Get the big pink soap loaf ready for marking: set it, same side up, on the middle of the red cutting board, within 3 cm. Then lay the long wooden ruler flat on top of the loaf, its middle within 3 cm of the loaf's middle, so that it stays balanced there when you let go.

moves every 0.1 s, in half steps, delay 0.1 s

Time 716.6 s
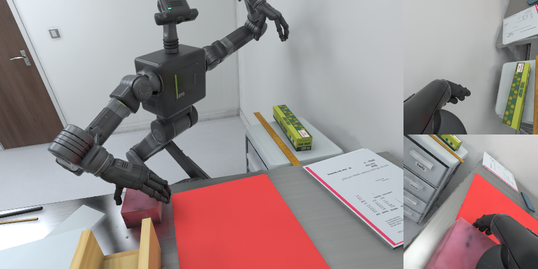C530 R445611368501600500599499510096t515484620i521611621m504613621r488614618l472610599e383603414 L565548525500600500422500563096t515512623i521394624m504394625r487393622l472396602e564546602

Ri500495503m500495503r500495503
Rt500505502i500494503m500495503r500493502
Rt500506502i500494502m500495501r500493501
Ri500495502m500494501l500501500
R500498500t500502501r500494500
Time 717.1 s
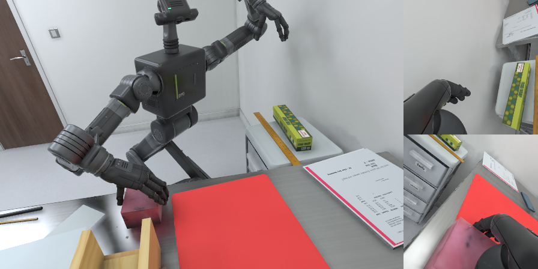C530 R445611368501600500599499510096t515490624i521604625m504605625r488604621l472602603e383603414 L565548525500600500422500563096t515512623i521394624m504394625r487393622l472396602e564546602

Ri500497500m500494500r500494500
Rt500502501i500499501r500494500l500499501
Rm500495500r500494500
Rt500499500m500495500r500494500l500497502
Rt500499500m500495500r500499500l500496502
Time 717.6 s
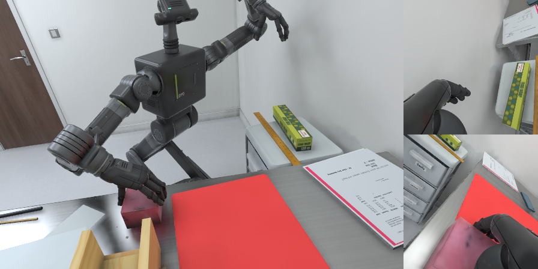C530 R445610368501600500599499510096t515490624i521604625m504597625r488596621l472600605e383603414 L565548525500600500422500563096t515512623i521394624m504394625r487393622l472396602e564546602

Rt500507501i500494501m500499500r500498501l500495502
Rt500522504i500488502m500497500r500497501
Rt500533503i499483503m500493500r500495501l500498501
Rt500533502i499484503m500490500r500494500l500498501
Rt500533501i500482502m500487500l501495502
Ri500480502r500493501l500499501
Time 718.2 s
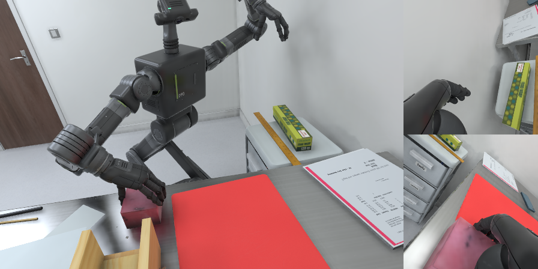C530 R445610368501600500599499510083t516498625i521597626m504595625r487596622l472596607e383603414 L565548525500600500422500563096t515512623i521394624m504394625r487393622l472396602e564546602

Ri500481501r501493501
Ri500483501l500498501
Rl500496502
R500498500
R500492500
R500486500
R501476501
R504468504t498532500r500494500l501497501
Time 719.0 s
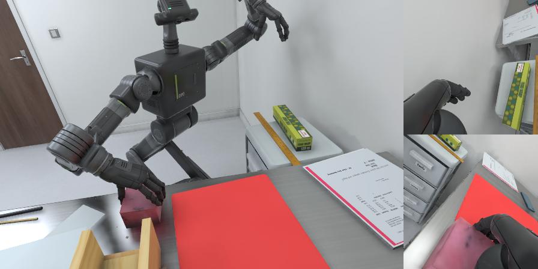C530 R445609368500600501599500510083t517498625i521596626m504595625r488595622l472595607e383602413 L565548525500600500422500563096t515512623i521394624m504394625r487393622l472396602e564546602

R507464507
R510462507
R510470504t497531500l501499500
R509478502l501497501
hold
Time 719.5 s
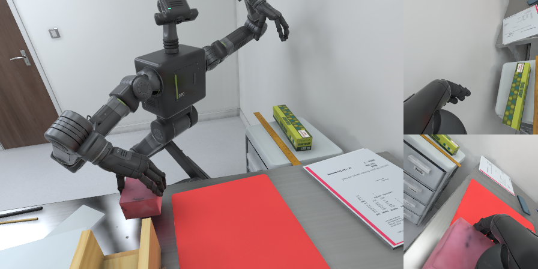C530 R447602368500600500599500510082t516498625i521596626m504595625r487595622l472595607e383597411 L565548525500600500422500563096t515512623i521394624m504394625r487393622l472396602e564546602

hold
hold
R504492504
R510492507
R520490508t496531501i500485502r501494500l500497501
R530490509500502500500
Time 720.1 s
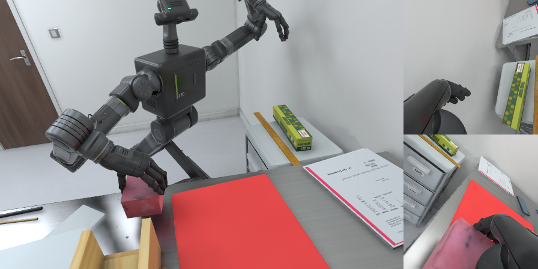C530 R448602369501600500599499510082t516498625i521595626m504595625r487595622l472595607e383596411 L565548525500600500422500563096t515512623i521394624m504394625r487393622l472396602e564546602

R540488510500504500500
R550488510
R563488506499504499500
R569490498499506499500
R567492488500506500500
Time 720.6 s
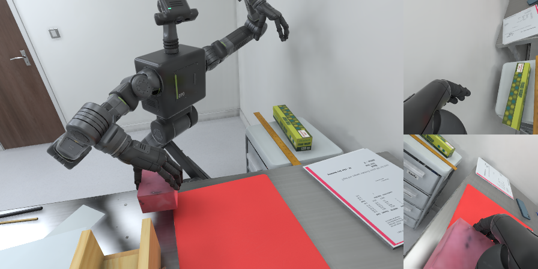C530 R461600371500600501600500507083t515497625i521595626m504595626r488595622l472595607e386589406 L565548525500600500422500563096t515512623i521394624m504394625r487393622l472396602e564546602

R567494477500508500500
R565496470499508499500
R566494466499508499500
R564494466499510499500
R562494465499510499500
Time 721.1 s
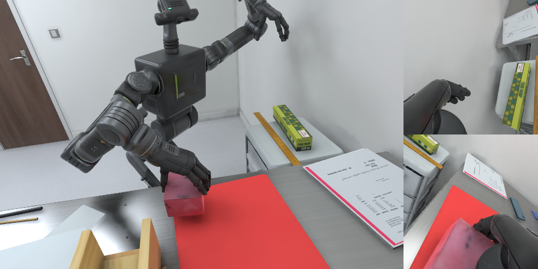C530 R477601364500600501600500501083t514497625i521595626m504595626r488595622l472595607e401591401 L565548525500600500422500563096t515512623i521394624m504394625r487393622l472396602e564546602

R559498462499510499500t499532500
R558498461499510499500
R555500458497508500500
R550500454497508500500
R547500451499508499500
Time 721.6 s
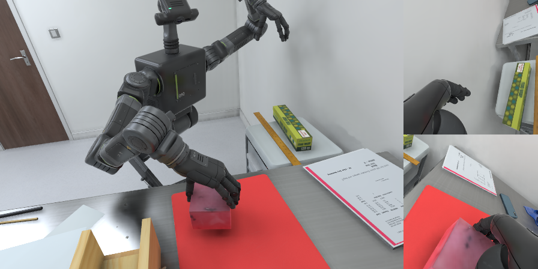C530 R493601354500600501600500492083t515498625i521595626m504595626r488595622l472595607e419592397 L565548525500600500422500563096t515512623i521394624m504394625r487393622l472396602e564546602

R544502448499508499500
R537504450499506499500
R532506456499506499500
R523508466497506500500
R515510478
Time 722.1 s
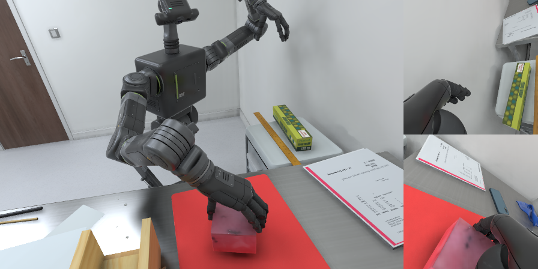C530 R505604339500600501599500485082t515498625i521595626m504595626r488595622l472595607e438585396 L565549525500600500422500563096t515512623i521394624m504394625r487393622l472396602e564546603

R506510487
R504504493
R500498497
hold
hold
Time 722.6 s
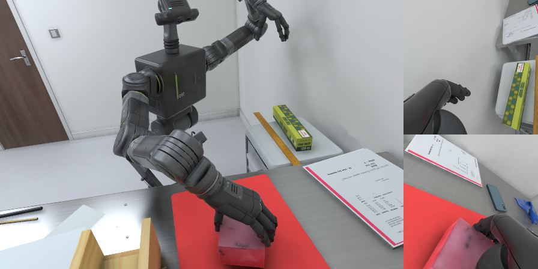C530 R506607336500600500599500484082t515498625i521595626m504595626r488595622l472595607e440584396 L565548525500600500422500563096t515512623i521394624m504394625r487393622l472396602e564546603

Rt499531501m501489500r500493500l499497501
hold
hold
hold
R499492504
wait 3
R499496501
R499500501
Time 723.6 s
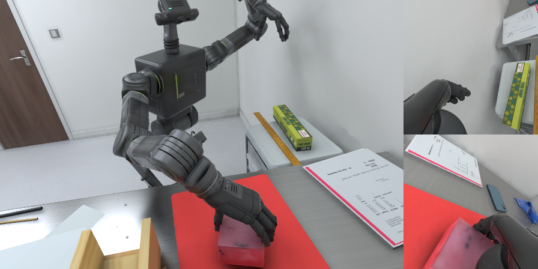C530 R506607336500600500599500484083t515497625i521595626m504594626r487594622l472595607e440584396 L565549525500600500422500563096t515512623i521394624m504394625r487393622l472396602e564546603

R500504503
R500504503
R500504503
R500502503
hold
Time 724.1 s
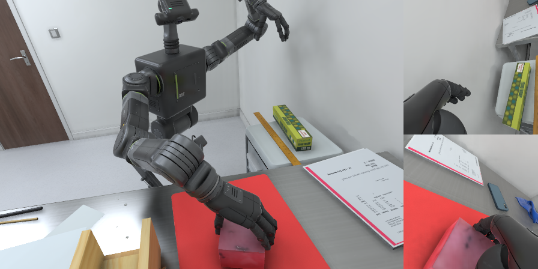C530 R506610336500600500599500484083t515497625i521595626m504594626r487594622l472595607e440586396 L565549525500600500422500563096t515512623i521394624m504394625r487393622l472396602e564546603

hold
hold
hold
R499496504
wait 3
R499500501t499516502i500493501m500495500r500497500l500499500
Rt500501500i500499500m500499500r500500501l500499500
Rt500499500i500501500m500501500r500501500
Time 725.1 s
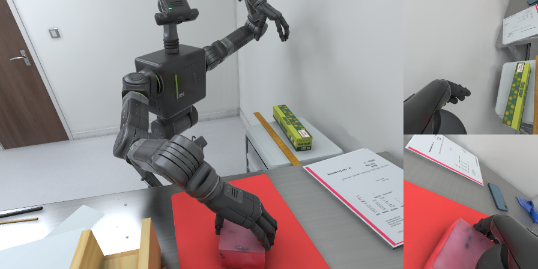C530 R507610336501600500599499484084t515496625i521595626m504595626r487595621l472595607e439586396 L565548525500600500422500563096t515512623i521394624m504394625r487393622l472396602e564546603

Rt500499500i500501500m500502500r500502500l500502500
Rt500499501i500500501m500502500r500502500l499505499
Rt500500501m500503500r500503500l500503499
Rt500494498i500508498m500511499r500509499l500506497
Rt500490495i500514494m500514497r500514497l501509495
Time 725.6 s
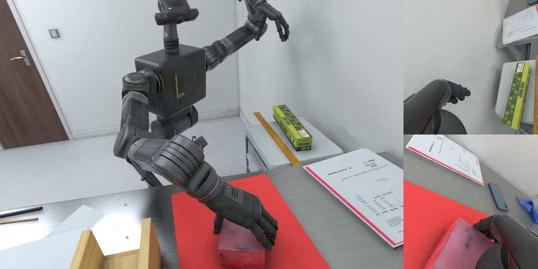C530 R507610336500600500599500484095t515489624i521600626m504599626r487598622l472598606e440586396 L565549525500600500422500563096t515512623i521394624m504394625r487393622l472396602e564546602

Rt500490495i500514493
R500498503t500493496i500506497
Rt502500500i500499500l500504497
hold
Rt501503501l499503498
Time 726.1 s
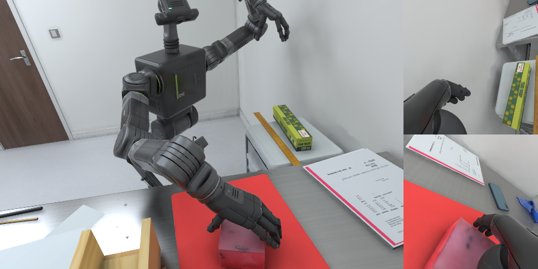C530 R507610337500600500599500484096t516481620i521612621m504611623r487611619l473607600e440586396 L565549525500600500422500563096t515512623i521394624m504394625r487393622l472396602e564546602

Rt498501500l499503498
R497492500
R497480500l499500500
R499466501l500499500
R500454503
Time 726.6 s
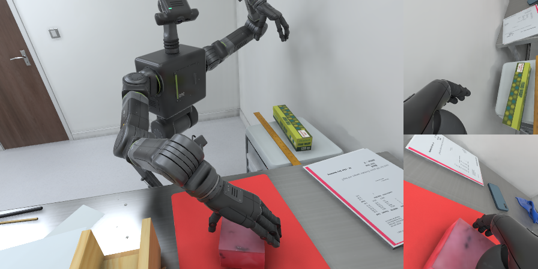C530 R506609336500600500599500484096t515483620i521611621m504611623r487611619l472610598e440585396 L565549525500600500422500563096t515512623i521394624m504394625r487393622l472396602e564546602

R503444506
R502442513
R502450515
R499462516l500500501
R501476511
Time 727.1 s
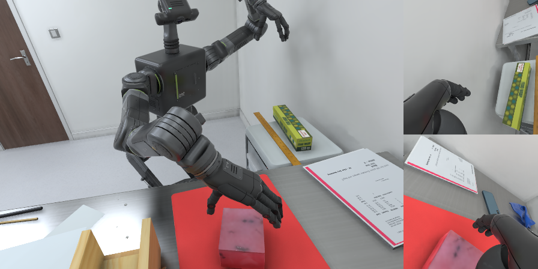C530 R507596338500600500599500484096t515483620i521611621m504611623r487611619l472609598e442579396 L565549525500600500422500563096t515512623i521394624m504394625r487393622l472396602e564546602

R499488507
hold
R499498501
hold
Ri500500501m500499500l500501499
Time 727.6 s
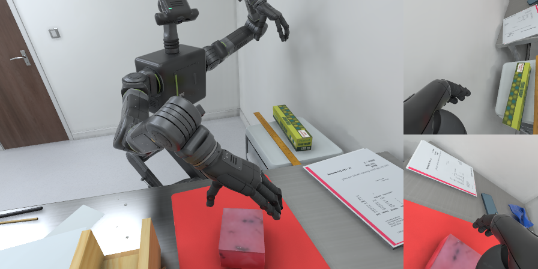C530 R507593339500600500599500484096t515483620i521611621m504611623r487611619l472609599e442578396 L565549525500600500422500563096t515512623i521394624m504394625r487393622l472396602e564546602

Rt500501501i499499501m500483500r500492502l499500500
Rt500503502i496496502m500453489r500460498l501479508
Rt500505503i495495502m502441467r502434473l505445499 L499498501
Rm503456455r503445452l507435472
Rm502481466r502474453l505457456
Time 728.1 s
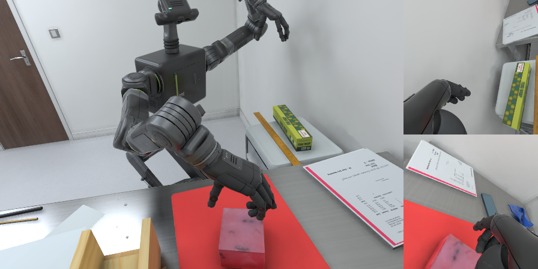C530 R507593339500600500599500484080t515486622i516607623m505554600r488553604l475565605e442578396 L565549525500600500422500563096t515512623i521394624m504394625r487393622l472396602e564546602

Rr501495475l501488466
Rm500499495l500500484
Rr500500498
Rt500507502i500492502r500500498l501500497
R500498506t500512502i500486502r500500499
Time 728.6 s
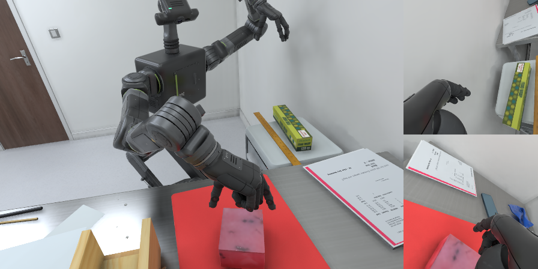C530 R507593339500600500599500484070t515489623i515604624m506544575r490540567l478539561e442578396 L565548525500600500422500563096t515512623i521394624m504394625r487393622l472396602e564546602

R502496510t500515500i499484497
R504496520t500511497i500488492
R508498529t500508492i500489485
R512500541500498500500t500510486i501489486
R515498549500496500500t501510485i501495492
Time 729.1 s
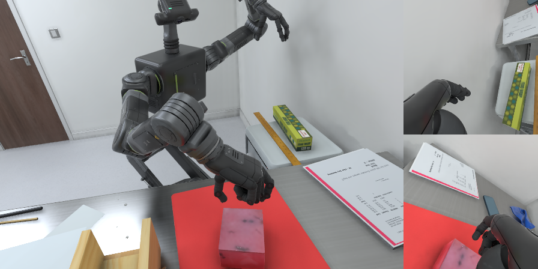C530 R509593344500600500599500484040t515508619i515581613m506544574r490540566l479539560e440581396 L565548525500600500422500563096t515512623i521394624m504394625r487393622l472396602e564546602

R520498559501496499500t501508490i501497497
R524498568501494499500i500498499
R530498576500494500500t500503499e494522503
R535498583501494501500i500496499m500500499r500500499l500500499
R537500590501494501500t500501500i500499500m500499500r500501500
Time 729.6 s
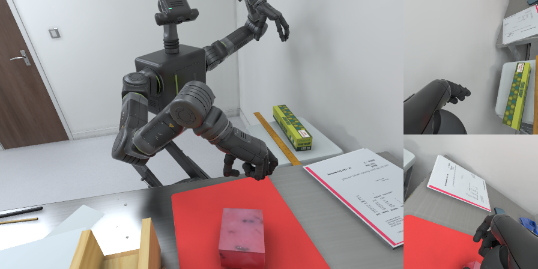C530 R516593364500600500599500489026t516518607i516574607m506544574r490540566l479539560e438589397 L565549525500600500422500563096t515512623i521394624m504394625r487393622l472396602e564546602

R535500595501494499500t500502500i500498500r500501500
R536502597501494499500t500501500i500501501r500500501l501500500
R536500597500492500500
R537500596500492500500i500501500m500501500
R534502596500494500500
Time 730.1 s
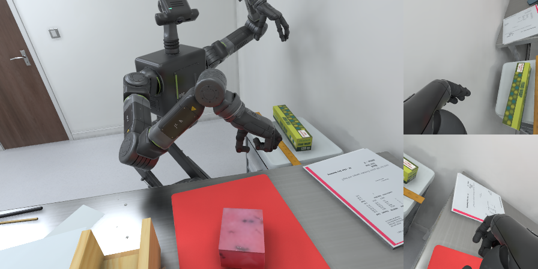C530 R526594389500600499600500496024t516520607i517574608m506543574r490540566l479539559e443594399 L565548525500600500422500563096t515512623i521394624m504394625r487393622l472396602e564546602

R533504598503494500500
R533506600503494500500
R533506598500494500500
R534508596500492500500
R534510596500492500500
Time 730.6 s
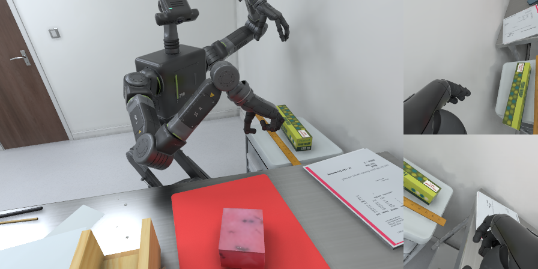C530 R535596415500600500600500501024t516520607i517574607m506544574r490540566l479539559e453598403 L565549525500600500422500563096t515512623i521394624m504394625r487393622l472396602e564546602

R533512595500494500500
R531514596501494499500
R531518596501494499500
R532522592500494500500
R532522589500494500500
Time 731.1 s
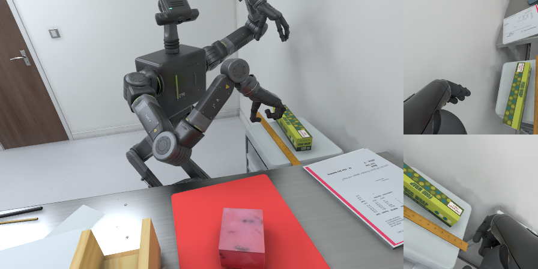C530 R544601440500600500600500507024t516520607i517574607m506544574r490540566l479539559e465601410 L565549525500600500422500563096t515512623i521394624m504394625r487393622l472396602e564546602

R532524589501494499500
R534528590501494499500e546510536
R535532586500494500500e539494525
R533536579500496500500e535492524
R527540568
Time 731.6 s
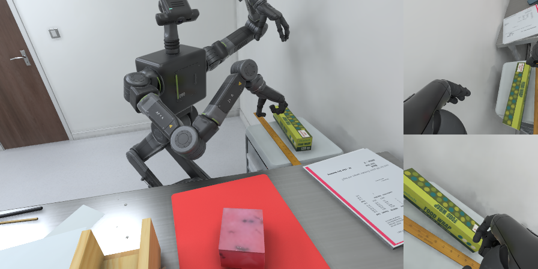C530 R553609463500600500599500512024t516520607i517574607m506544574r490540566l479539559e476602419 L566549526500600500422500563096t515512623i521394624m504394625r487393622l472396602e564546602

R521544557501498499500
R515542546
R510538536
R508532527500498500500
R508524521
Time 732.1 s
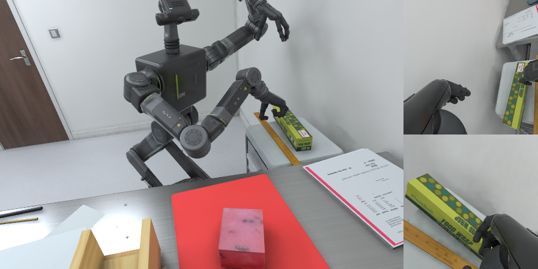C530 R557620474500600500599500513024t516520607i517574607m506544574r490540566l479539559e480606425 L565549525500600500422500563096t515512623i521394624m504394625r487393622l472396602e564546602

R505516515
R502508510
R500502503
hold
hold
R497498500
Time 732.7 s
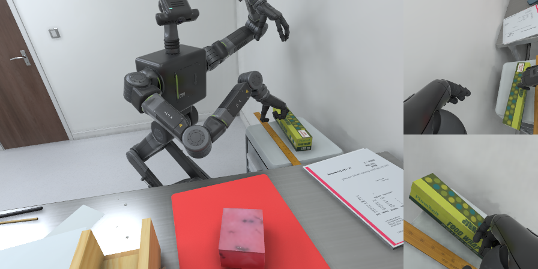C530 R559623477500600500599500513024t516520607i517574607m506544574r490540566l479539559e481608427 L565549525500600500422500563096t515512623i521394624m504394625r487393622l472396602e564546602

hold
R496498499
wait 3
R494498497t499495501i499505501
R491498498t499490508i499510509
R486498498t499487514i499514517
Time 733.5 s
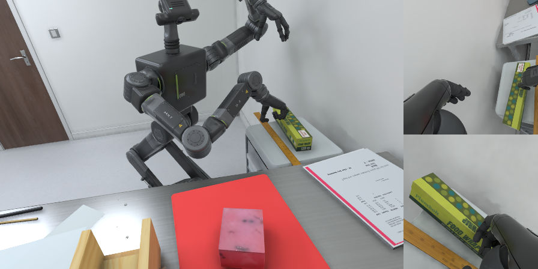C530 R558623477500600500599500513029t516517608i516577609m506544574r490540566l479539559e480609427 L565549525500600500422500563096t515512623i521394624m504394625r487393622l472396602e564546602

R480500498t498484515i499516514
R477504495t500485509i500514507
R477508495t503490504
R480512498t501496501
R483516501t499498500
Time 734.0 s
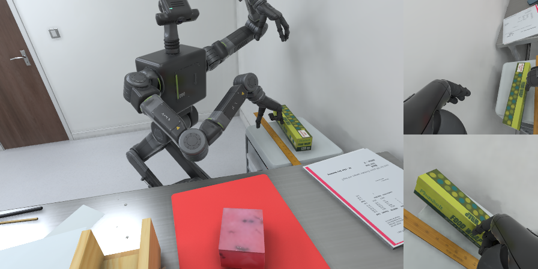C530 R554625476500600500599500513062t516495625i515600625m506544574r490540566l479539559e477611425 L565549525500600500422500563096t515512623i521394624m504394625r487393622l472396602e564546602

R489520501
R493522499
R496522499
R497520500
R499518499
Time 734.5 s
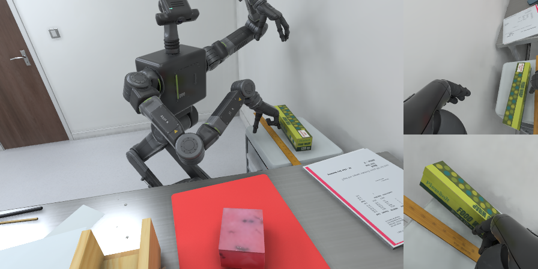C530 R552631476500600500599500514063t515494625i515600626m506544574r490540566l479539559e474614425 L565549525500600500422500563096t515512623i521394624m504394625r487393622l472396602e564546602

R499518499
R499512499
R499506499
hold
hold
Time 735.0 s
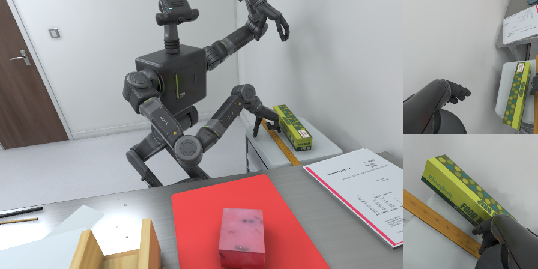C530 R552634476500600500599500513063t515494625i515600626m506544574r490540566l479539559e473616425 L565549525500600500422500563096t515512623i521394624m504394625r487393622l472396602e564546602

R497498500
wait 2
R497500500
R496502502
R496506502
R497508503
R499506501
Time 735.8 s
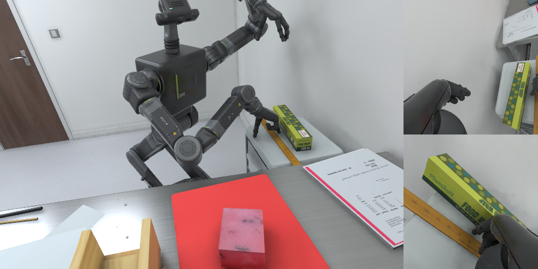C530 R552636476500600500599500514063t515494625i515600626m506544574r490540566l479539559e472616425 L565549525500600500422500563096t515512623i521394624m504394625r487393622l472396602e564546602

R499504501i500501500
R499504501t500506501i500495501m500500499r500500499l500500499
Rt501512502i501490502m500500497r500500497l500500497
R497504500500500500500t501514502i501489502
Rm500500497r500500497l501500497
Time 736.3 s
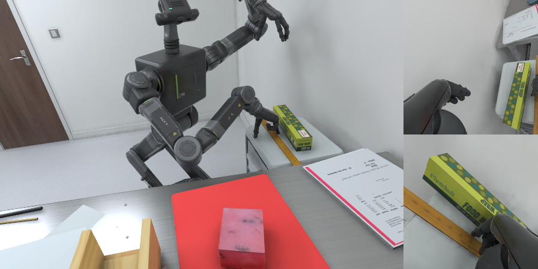C530 R552636477500600500599500514054t514499625i515591627m506544572r490540564l479539557e472617425 L565549526500600500422500563096t515512623i521394624m504394625r487393622l472396602e564546602

Rt501508501i500497500m500500497r500500497
Rt501505501i500501500m500500497r500500497l501501498
Rt501503501i500503500m500500497r500500497l500500498
R497506500t501502500i500503499m500500497r500500497l500500498
R497502500m500500497l500501498
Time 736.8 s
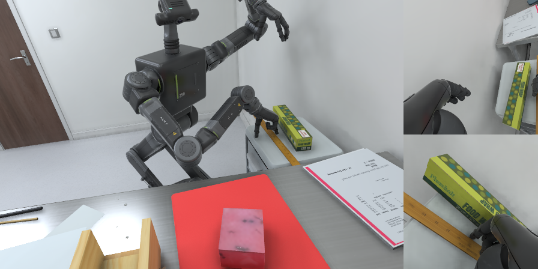C530 R552635477500600500599500514051t514501626i515590628m506544567r490540560l479539554e472616425 L565549526500600500422500563096t515512623i521394624m504394625r487393622l472396602e564546602

R494502500t500504500i500499500m500500497r500501498
R492502500t500502501i500502500m500500497l500501499
R487502499t500499500i500504499m500501498r500501499l500501499
R486502498t500497500i500505499m500501500r499502499
R483502498t501499500i501501500m500500501r499501500l500500501
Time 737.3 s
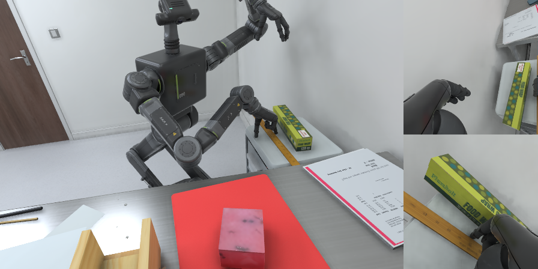C530 R551635477500600500599500514050t514503626i515591628m506545563r490541558l479541552e472617425 L565549526500600500422500563096t515512623i521394624m504394625r487393622l472396602e564546602

R483502498t501502500i501499500r500501500l500500501
R483502498t501504500i501496500m500500499r500501499l500500499
R482502499t501504500i500496500
R482502499t500501500i499500500
R483502498t500496500i500504499
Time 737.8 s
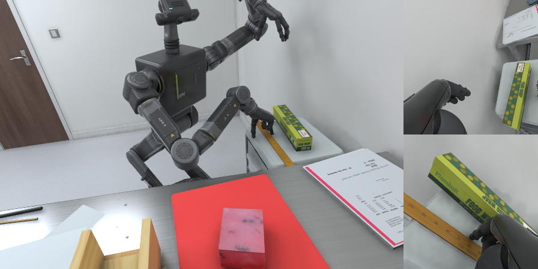C530 R547635476501600500599499513044t515507626i515588628m506545563r490543556l478541551e469618424 L565549525500600500423500563096t515512623i521394624m504394625r487393622l472396602e564546602

R486502498t500493500i500506499
R489500498t500493499i500506499m500500502r500500501l501500501
Rt500491498i500510497m500499508r500498507l501498506
R494500500i500509497
Ri500509497m500500506
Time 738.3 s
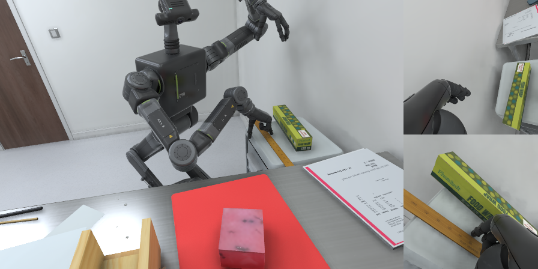C530 R545636476500600500599500513060t515495625i515597626m506544570r490541562l479539556e468618423 L565549525500600500423500563096t515512623i521394624m504394625r487393622l472396602e564546602

Rm500500504r500500502l500500502
Ri500508497m500500503r500500502l500500502
R499498499r500500502
R500496500t500501500r500499502l500500502
R501492499t500504500i500498500
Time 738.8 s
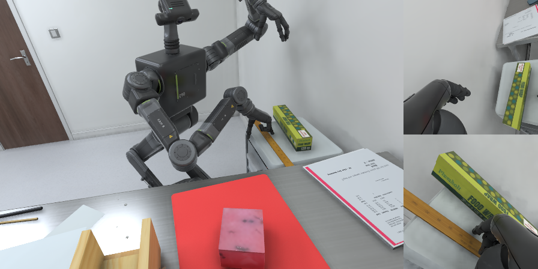C530 R545636476500600500599500513064t515494624i515601625m506544574r490541565l479539559e468618423 L565549525500600500422500563096t515512623i521394624m504394625r487393622l472396602e564546602

R503488500t500505500i500495500
R507486501t500508500i500491500
R511490499t500509496
R513494498t500511489i500497498
R513496498t501512483i500494490
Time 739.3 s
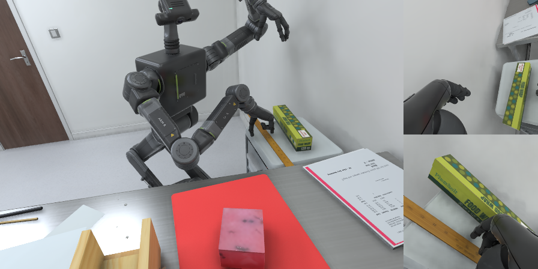C530 R548634476500600500599500513044t515508620i515590626m506544574r490540566l478539560e470617424 L565549526500600500422500563096t515512623i521394624m504394625r487393622l472396602e564546602

R513496501t501509486i500489483
R513498501i501490484
R511498502t500503497i501497492
R510500501t500503499i501497497
R507500501i500499500
